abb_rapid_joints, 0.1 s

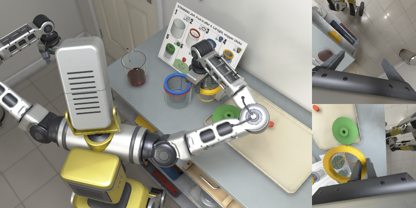R joints -42 117 66 113 116 -100 -11, 361 -281 241, 0 0 -100, -86 52 0, 15. L joints -20 124 36 106 124 -92 33, 375 317 259, 0 0 -100, 0 100 0, 110. Torso joints 421. Base. Camera -415 -371 1229, 55 20 -81, 24 -97 -7
T_ROB_R: MoveAbsJ [-42.4,117.1,66.2,113.0,116.5,-99.7,-10.9], vmax, fine, tool0;
T_ROB_R: g_MoveTo 15.3;
T_ROB_L: MoveAbsJ [-19.8,124.5,36.3,106.1,124.2,-91.8,33.5], vmax, fine, tool0;
T_ROB_L: g_MoveTo 110.0;
Set_torso [421.3];
Set_base [0.0,0.0,0.0];

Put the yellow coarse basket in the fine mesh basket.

T_ROB_R: MoveAbsJ [-44.1,122.9,67.0,111.2,118.0,-96.8,-8.0], vmax, fine, tool0;
T_ROB_R: g_MoveTo 8.5;
T_ROB_L: MoveAbsJ [-19.8,124.4,36.3,106.2,124.2,-91.7,33.5], vmax, fine, tool0;
Set_torso [422.3];
